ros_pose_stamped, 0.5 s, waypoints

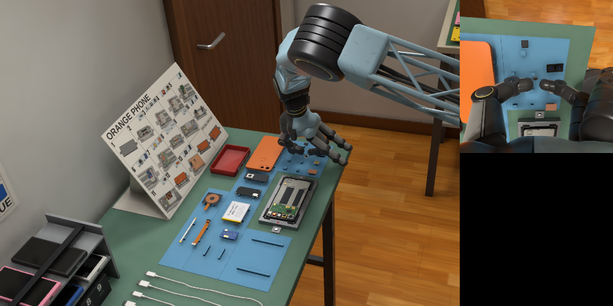R 693 -423 21, -7 -19 -98, -100 5 6, 10, tips 0 -18 158, 30 123 159, 0 16 160, -30 123 159. Camera 310 883 1034, 36 -73 -59, -93 -36 -12
pose: {position: {x: 0.6930, y: -0.4226, z: 0.0205}, orientation: {x: 0.689, y: -0.718, z: 0.047, w: 0.092}}
gripper: {position: 0.0101}
thumb: {thumb_x: 0.0000, thumb_y: -0.0178, thumb_z: 0.1576}
index: {index_x: 0.0303, index_y: 0.1226, index_z: 0.1589}
middle: {middle_x: 0.0000, middle_y: 0.0156, middle_z: 0.1597}
ring: {ring_x: -0.0303, ring_y: 0.1227, ring_z: 0.1588}

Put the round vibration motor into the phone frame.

pose: {position: {x: 0.6920, y: -0.4223, z: 0.0063}, orientation: {x: 0.690, y: -0.719, z: 0.036, w: 0.078}}
gripper: {position: 0.0100}
thumb: {thumb_x: 0.0000, thumb_y: -0.0176, thumb_z: 0.1576}
index: {index_x: 0.0303, index_y: 0.1261, index_z: 0.1554}
middle: {middle_x: 0.0000, middle_y: 0.0154, middle_z: 0.1593}
ring: {ring_x: -0.0303, ring_y: 0.1260, ring_z: 0.1563}
